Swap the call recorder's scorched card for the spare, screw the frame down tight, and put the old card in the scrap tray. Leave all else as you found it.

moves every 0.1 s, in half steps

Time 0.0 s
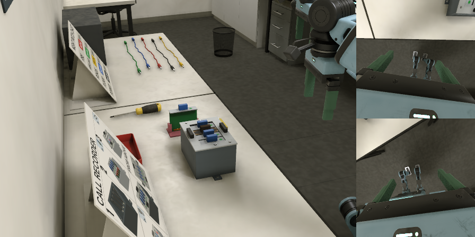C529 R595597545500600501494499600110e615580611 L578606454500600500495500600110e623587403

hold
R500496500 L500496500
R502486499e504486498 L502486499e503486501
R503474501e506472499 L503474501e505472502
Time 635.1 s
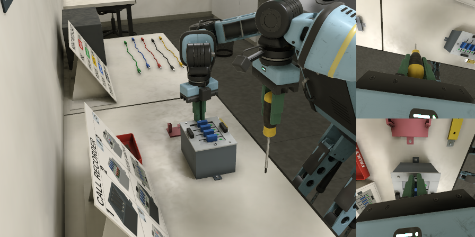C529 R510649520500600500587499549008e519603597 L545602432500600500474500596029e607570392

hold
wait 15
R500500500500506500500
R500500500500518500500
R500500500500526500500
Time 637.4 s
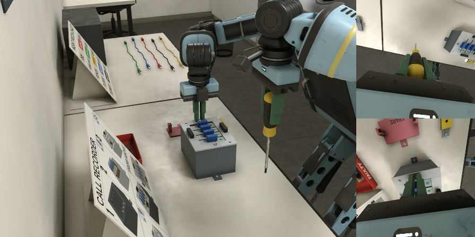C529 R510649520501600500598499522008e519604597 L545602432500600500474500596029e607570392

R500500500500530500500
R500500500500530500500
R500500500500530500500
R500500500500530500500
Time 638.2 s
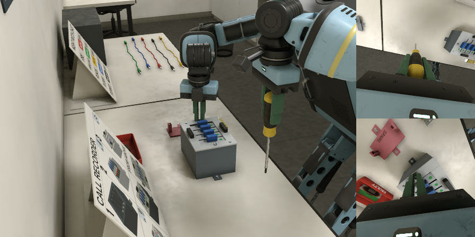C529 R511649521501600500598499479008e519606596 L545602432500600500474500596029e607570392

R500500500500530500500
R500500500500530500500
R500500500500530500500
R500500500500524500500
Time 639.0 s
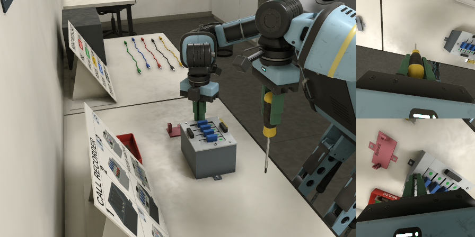C529 R511649521501600500586499448008e520607596 L545602432500600500474500596029e607570392

R500500500500556500500
R500500500500570500500
R500500500500574500500
R500500500500572500500
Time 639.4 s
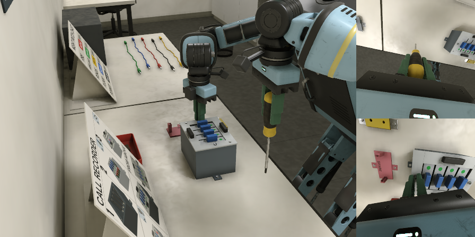C529 R511649521501600499551499414008e520609596 L545602432500600500474500596029e607570392

R500500500500572500500
R500500500500572500500
R500500500500574500500
R500500500500572500500
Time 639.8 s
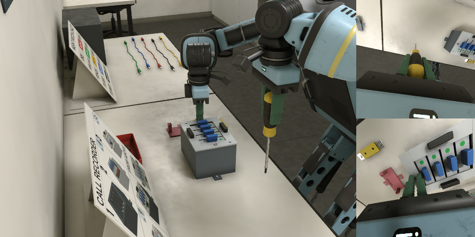C529 R511649521500600499498499400008e521612595 L545602432500600500474500596029e607570392

R500500500500572500500
R500500500500572500500
R500500500500572500500
R500500500500572500500
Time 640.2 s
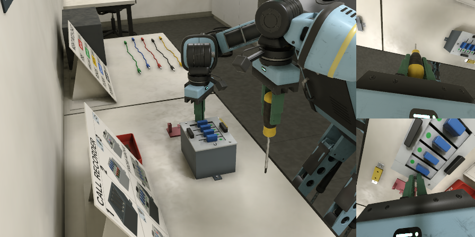C529 R511649520500600499446499416008e522615594 L545602432500600500474500596029e607570392

R500500500500574500500
R500500500500570500500
R500500500499544498500
R500500500499516498500
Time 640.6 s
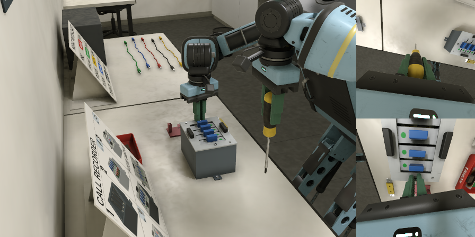C529 R511650520499600499414499448008e523617594 L545602432500600500474500596029e607570392

R500500500500502500500
hold
R500500500500500500507
hold
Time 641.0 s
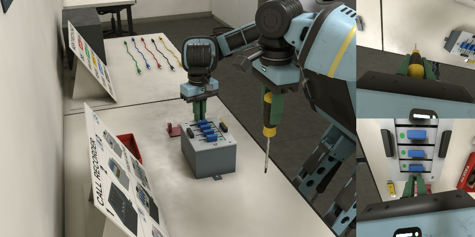C529 R511649520500600499413499451014e523617593 L545602432500600500474500596029e607570392

hold
hold
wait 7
R500500500500488500500
R500500500500464500500
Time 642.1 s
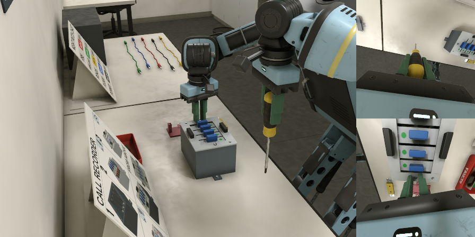C529 R511650520500600499415499448015e523617594 L545602432500600500474500596029e607570392

R500500500500446500500
R501500502500440500500
R501500502500440500500
R500500500500440500500
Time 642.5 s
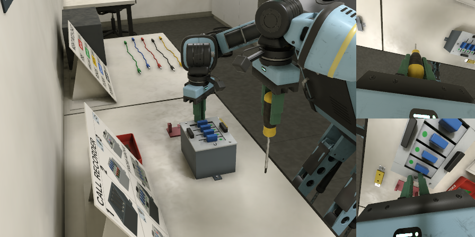C529 R511650521500600499449499414015e522615594 L545602432500600500474500596029e607570392

R498500501500438500500
R498500501500440500500
R500500500500440500500
R500500500500440500500
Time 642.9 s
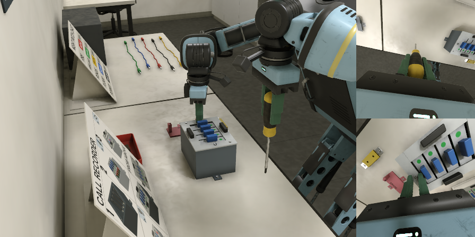C529 R511650521501600499488499401015e521612595 L545602432500600500474500596029e607570392

R500500500500440500500
R500500500500440500500
R500500500498440501500
R500500500498440501500
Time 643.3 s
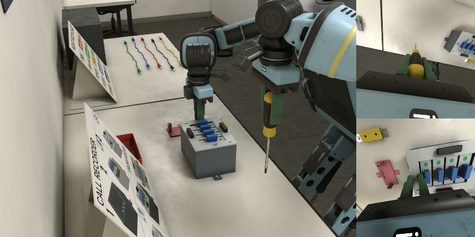C529 R511650521501600499539499408015e520610596 L545602432500600500474500596029e607570392

R501500502500440500500
R501498502501440502500
R500498500501438502500
R499500498500440500500
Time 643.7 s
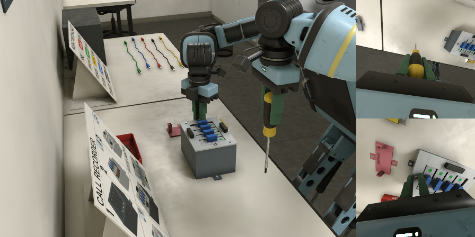C529 R511649521500600500576500435015e520608596 L545602432500600500474500596029e607570392

R499502498499440498500
R500500500500440500500
R501498502500440500500
R502500499500440500500
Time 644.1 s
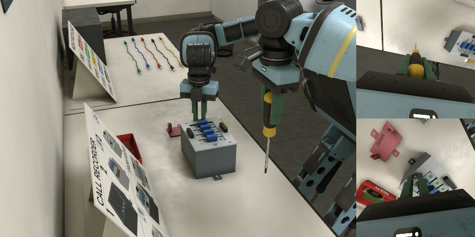C529 R511649521501600500596499471015e519606596 L545602432500600500474500596029e607570392

R500500500500440500500
R500500500500440500500
R500500500500440500500
R500500500500438500500
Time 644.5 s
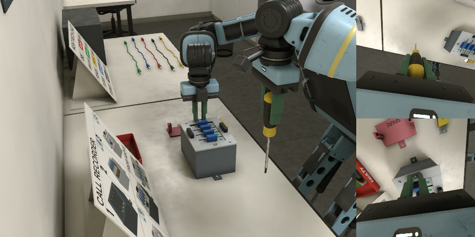C529 R511650520500600501597499522015e519605596 L545602432500600500474500596029e607570392

R500500500500440500500
R500500500500452500500
R498500501500476500500
hold
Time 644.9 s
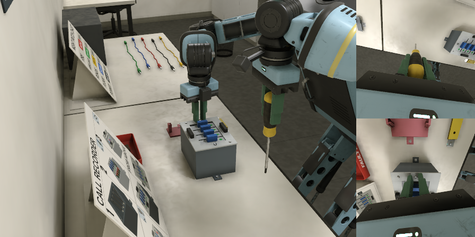C529 R510650520500600501587499549015e519603597 L545602432500600500474500596029e607570392

hold
hold
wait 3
R500500500500500500497
hold
